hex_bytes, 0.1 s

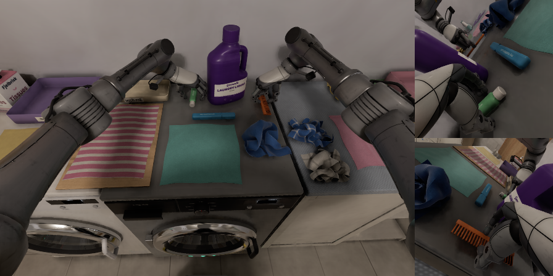R 225 516 635, 0 100 0, -100 0 -3, 13, tips 16 31 122, 18 71 123, 7 49 68, -11 46 60. L -61 529 690, 12 95 28, -99 11 6, 53, tips 13 -16 134, 25 -85 136, 7 -86 135, -11 -86 131. Base. Head 0 49. Camera 550, 0 76 65, 100 0 0

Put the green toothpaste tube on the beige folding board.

800800800800800800FFF8008008008008008008008008008008008008008008008008008008D480A7E08008008208007F882C80080081F800800800800800800
